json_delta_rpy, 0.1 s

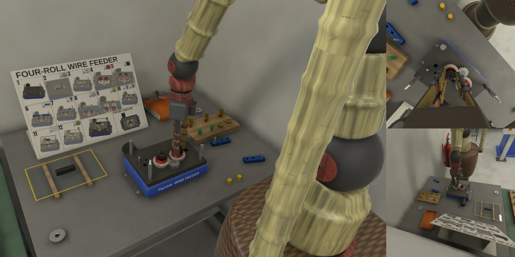R 496 77 115, -1 0 -100, -80 60 1, 25. Base. Camera -198 441 726, 71 -42 -57, -46 -88 8

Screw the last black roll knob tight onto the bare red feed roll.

{"arm": {"rotation": {"roll": 0.0, "pitch": -0.1, "yaw": -7.9}, "grip": 0.30}}
